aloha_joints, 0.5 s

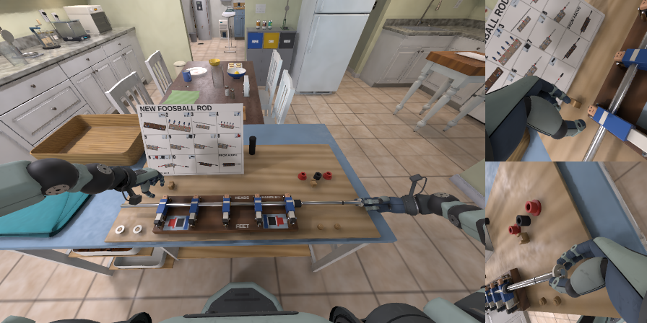R joints 133 75 -2 72 -11 -71 30, 413 -439 881, 2 100 -2, 45 -2 -89, 21, tips 13 22 104, 20 55 106, 5 56 105, -9 36 47. L joints 161 60 14 127 35 1 -56, 447 284 938, -1 0 -100, -94 35 1, 22, tips 13 -15 104, 13 -63 105, 5 -36 62, -9 -34 55. Torso joints 679. Base. Camera 133 -3 1412, 68 -1 -73, -2 -100 0
[2.819, 1.041, 0.237, 2.213, 0.610, 0.019, -0.978, 0.27, 0.013, -0.015, 0.104, 0.013, -0.063, 0.105, 0.005, -0.036, 0.062, -0.009, -0.034, 0.055, 2.318, 1.316, -0.030, 1.255, -0.184, -1.239, 0.525, 0.26, 0.013, 0.022, 0.104, 0.020, 0.055, 0.106, 0.005, 0.056, 0.105, -0.009, 0.036, 0.047, 0.679, 0.000, 0.000, 0.000]

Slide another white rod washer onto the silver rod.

[2.819, 1.041, 0.237, 2.214, 0.610, 0.019, -0.978, 0.27, 0.013, -0.015, 0.104, 0.012, -0.062, 0.105, 0.005, -0.037, 0.062, -0.009, -0.034, 0.055, 2.378, 1.308, -0.086, 1.310, -0.179, -1.200, 0.524, 0.09, 0.013, 0.023, 0.104, 0.020, 0.054, 0.106, 0.005, 0.056, 0.105, -0.009, 0.036, 0.047, 0.679, 0.000, 0.000, 0.000]
